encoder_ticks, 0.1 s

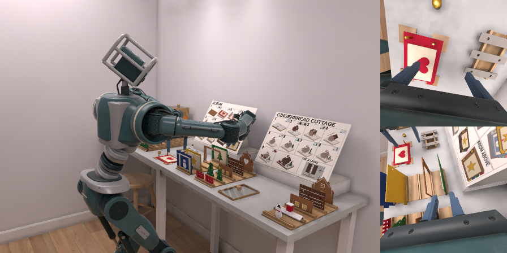R joints 82 39 -79 70 -67 72 -62, 587 -148 149, 7 60 -79, 100 -5 6, 28. L joints 102 40 -118 100 -83 69 143, 467 194 56, -1 -1 -100, 100 -4 -1, 110. Torso joints 352. Base. Camera -619 -1310 574, 61 77 -20, 79 -61 3
2984,2487,1152,2841,1283,2864,1342,28,3214,2506,702,3181,1105,2829,3675,110,352,0,0,2048

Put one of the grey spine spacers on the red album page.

2984,2487,1152,2840,1283,2864,1341,28,3202,2454,706,3066,1144,2833,3607,110,352,0,0,2048
